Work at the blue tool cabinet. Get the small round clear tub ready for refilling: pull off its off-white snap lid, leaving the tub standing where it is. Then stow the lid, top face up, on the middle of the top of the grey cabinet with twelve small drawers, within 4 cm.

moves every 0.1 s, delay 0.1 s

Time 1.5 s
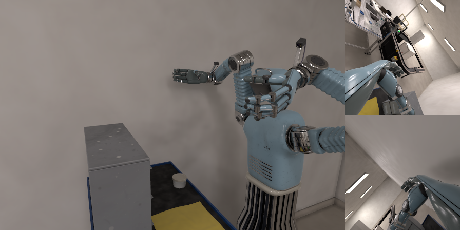C514 R516513549480497402403490521108t516523626i525655627m507655627r489656622l472656603e579498519 L548517394404503527524463590108t516477626i525345627m506345627r489344622l472344603e652547387

hold
R500498500 L500498501
R501493501e494497498 L501493501e499495499
R502487501e489492497 L501486500e499489499
R501482501e490487497 L501481500e498484499
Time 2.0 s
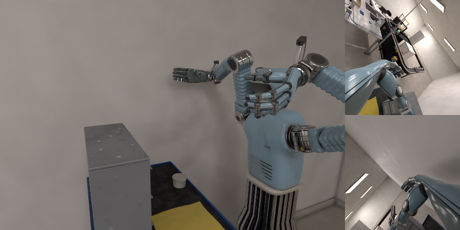C514 R516511549479497402403490521108t516523626i525655627m507655627r489656622l472656603e578498519 L548515394404503527525463590108t516477626i525345627m506345627r489344622l472344603e652546387

R500478500e492485497 L501477501e494484498
R500474500e494484497 L501474501e491483497
R500475500e496483498 L500476500e492482498
R500479501e498482499 L499478500e496482499
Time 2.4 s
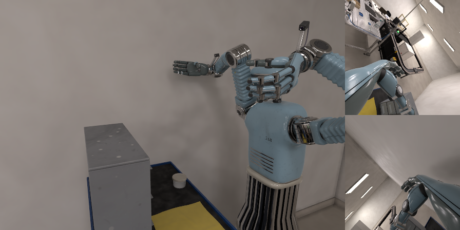C514 R516500549480498402403490521108t516523626i525655627m507655627r489656622l472656603e575491517 L549504394404503527525463590108t516477626i525345627m507345627r489344622l472344603e649539386

R501480501e500481500 L500480501e498482499
R500480500e500481500 L500480501e498482499
R500479500e500481500 L500479500e498481500
R500481500e500481500 L500481500e500482500
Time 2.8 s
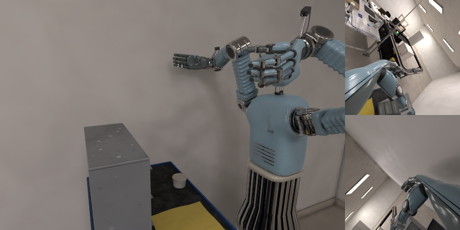C514 R516491549480498402403490521108t516523626i525655627m507655627r489656622l472656603e574483516 L549495394404503527524463590108t516477626i525345627m506345627r489344622l472344603e648530386

R500481500e500481500 L500481500e500482500
R500481500e500481500 L500481500e499482500
R500481500e500481500 L500481500e499482500
R500480500e500481500 L500480500e498482500
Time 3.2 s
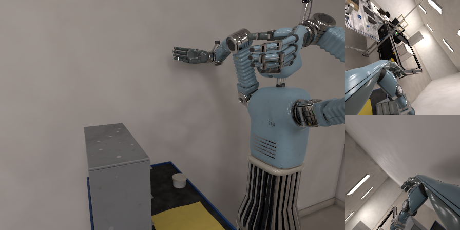C514 R516483549480497402403490521108t516523626i525655627m507655627r489656622l472656603e574475516 L548487394404503527525463590108t516477626i525345627m506345627r489344622l472344603e647522385

R500479500e500481500 L500479500e497481500
R500480500e499481500 L499481500e498481500
R499482500e499481500 L499482500e500482500
R499485500e498481501 L500484501e502482500
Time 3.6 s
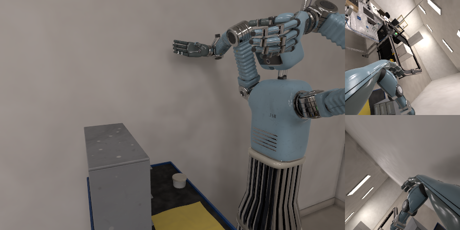C514 R516474549480497402403490521108t516523626i525655627m507655627r489656622l472656603e574466516 L548478394404503527524463590108t516477626i525345627m506345627r489344622l472344603e646514385

R500490500e498485501 L500489501e503487500
L500496500
hold
hold
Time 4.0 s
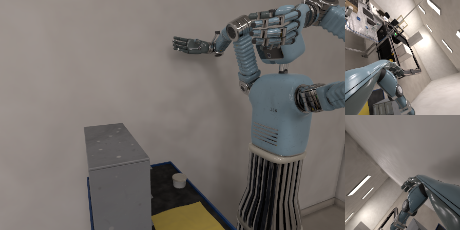C514 R516471549480497402403490521108t516523626i525655627m507655627r489656622l472656603e574460516 L548475394404503527524463590108t516477626i525345627m506345627r489344622l472344603e647508385

hold
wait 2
Lr500502501
Lr499521504l501509507
Li501500500r500567491l504547516
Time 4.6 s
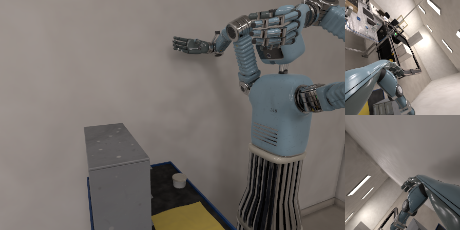C514 R516471549480497402403490521108t516523626i525655627m507655627r489656622l472656603e574460516 L548475394404503527524463590108t516477626i525345627m506345627r489344623l472344603e647509385

Lr501580466l508583496
Lr501559450l506576459
Lr502524463l503541448
Lr501506486l500508468
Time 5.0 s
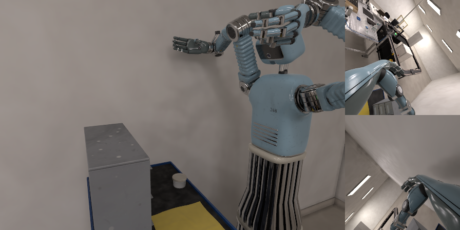C514 R516471549480497402403490521108t516523626i525655627m507655627r489656622l472656603e574460516 L548475394404503527524463590108t516478627i526345627m506345627r489430590l479430598e647509385

Lt500501500r501501497l501501487
Lt500501499r500501497l501500495
Lt500500499
Rr500490503l500498502 Lt500499500r500501497
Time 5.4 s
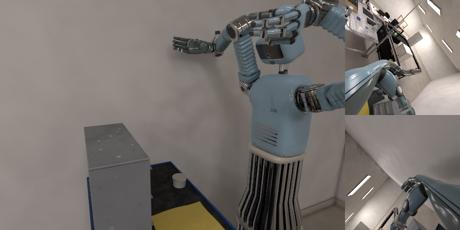C514 R516471549480497402403490521108t516523626i525655627m507655627r489656622l472656603e574460516 L548475394404503527524463590108t516478626i526345627m506345627r490436575l479439564e647509385

Rr499458502l502475514
Ri501500500r500425481l506432510
Rr501426454l509414476
Rr503457451l505440447
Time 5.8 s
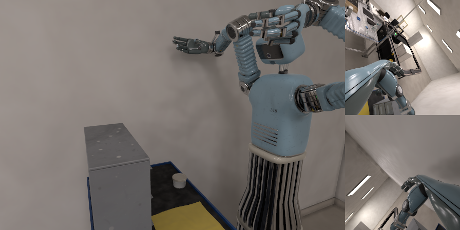C514 R516471549480497402403490521108t516523626i525655627m507655627r487607622l474621619e574460516 L548475394404503527524463590108t516477626i526345627m506345627r490437572l479439563e647509385

Rr501486471l502478454
Rr501497491l501497482
Rt500499499r500499498l501500497
Rt500500499r500499499l501500497
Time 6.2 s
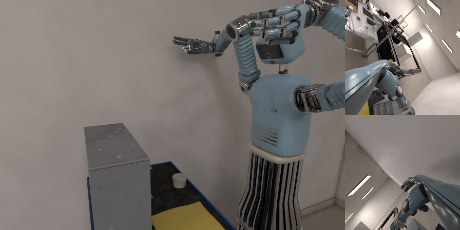C514 R516471549480497402403490521108t516523627i526655627m507655627r490564573l479561566e574460516 L548475394404503527524463590108t516477626i526345627m506345627r490437572l479439563e647509385

Rl501500497
R500499502t500499500r500500499l501500497
R500498505501502501500
R499497510502504502500e494502501
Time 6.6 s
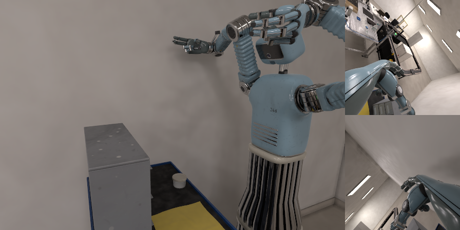C514 R516470549480497402403490521108t516525626i526655627m507655627r490563572l479560564e574460517 L548475394404503527524463590108t516477626i526345627m506345627r490437572l479439563e647509385

R499496515503507502500e490503501
R499494521504509503500e489504502
R501491525506511504500e487505504
R502489529507513505500e485506504
